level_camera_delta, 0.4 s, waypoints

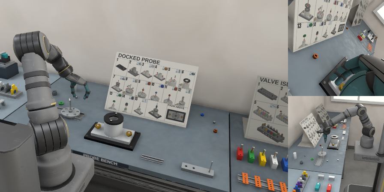R -234 609 1059, 1 100 0, 99 -1 -10, 35, tips 12 15 105, 20 61 106, 5 63 105. Base. Camera 1592, 5 48 87, 100 -9 0

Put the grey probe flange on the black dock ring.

R444513535500479501494t500505500i500498500m500497499 B500500500
